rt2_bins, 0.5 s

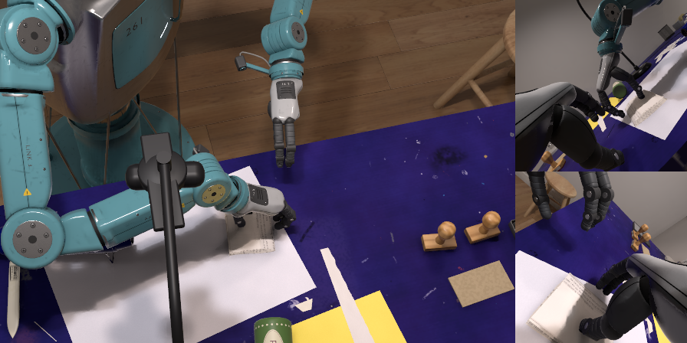R 497 -161 778, 1 -2 -100, 81 59 -1, 52, tips 15 13 124, 21 80 126, 4 81 125. L 466 -30 812, 32 -48 -82, -46 68 -58, 59, tips 15 -10 124, 21 -84 125, 4 -84 125. Camera 720 -727 2065, -19 45 -88, 87 50 7

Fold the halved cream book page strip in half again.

0 127 128 118 128 128 128 117 128 128 128 128 128 128 128 128 128 128 128 128 128 128 128 96 128 128 128 128 128 128 128 128 128
